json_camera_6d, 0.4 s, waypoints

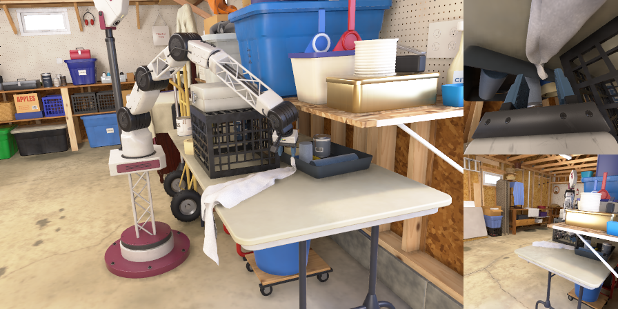R 237 -13 1563, 19 75 63, -92 -9 39, 47. Camera 1270, -6 -96 -27
{"arm": {"position": [0.237, -0.013, 1.563], "rotation": [-0.348, 0.650, -0.676, -0.918, -0.091, 0.386], "gripper": 0.047}}

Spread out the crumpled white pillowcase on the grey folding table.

{"arm": {"position": [0.187, -0.043, 1.513], "rotation": [-0.460, 0.576, -0.676, -0.866, -0.124, 0.484], "gripper": 0.052}}
